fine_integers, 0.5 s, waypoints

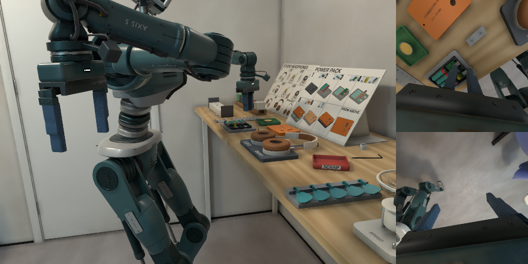R 164 -571 1075, 0 0 -100, 0 -100 0, 110. L 328 351 957, 0 0 -100, -46 -89 0, 22. Base. Camera 499 -1011 1200, -28 93 -24, 96 27 -4
16367,-57109,107499,31415,0,-2,11000,32772,35076,95739,-30481,7490,14,2246,0,0,0

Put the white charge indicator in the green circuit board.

16365,-57106,107519,31416,0,0,11000,38830,32388,98106,-31400,-1589,64,2246,-1,-8,-1
